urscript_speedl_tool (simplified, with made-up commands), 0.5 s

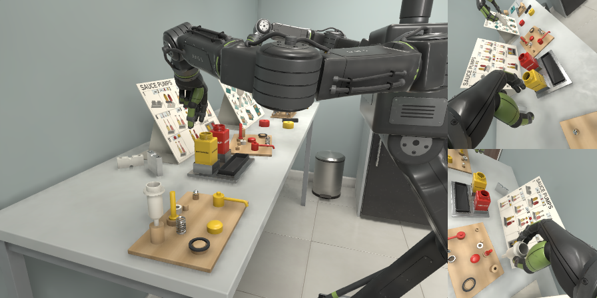R 69 113 1266, 0 100 0, -89 0 -46, 32, tips 15 23 124, 24 69 125, 7 71 125, -10 42 56, -22 42 51. L -76 176 794, -12 99 5, -19 3 -98, 54, tips 15 -12 124, 23 -82 125, 6 -82 125, -10 -40 66, -22 -39 60. Base. Camera 372, 0 31 95, 100 0 0

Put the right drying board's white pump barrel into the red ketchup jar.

right: speedl(in_tool([0.136, 0.135, -0.016, -0.01, -0.01, 0.04]), a=5)
right: rq_move(210)
right: set_thumb([0.000, 0.000, 0.000])
right: set_index([0.000, 0.000, 0.000])
right: set_middle([0.000, 0.000, 0.000])
right: set_ring([0.000, 0.000, 0.000])
right: set_little([0.000, 0.000, 0.000])
left: speedl(in_tool([-0.001, 0.179, -0.009, -0.06, 0.08, -0.45]), a=5)
left: rq_move(110)
left: set_thumb([0.000, 0.000, 0.000])
left: set_index([0.000, 0.000, 0.000])
left: set_middle([0.000, 0.000, 0.000])
left: set_ring([0.000, 0.000, 0.000])
left: set_little([0.000, 0.000, 0.000])
set_base([0.000, 0.000, 0.000])
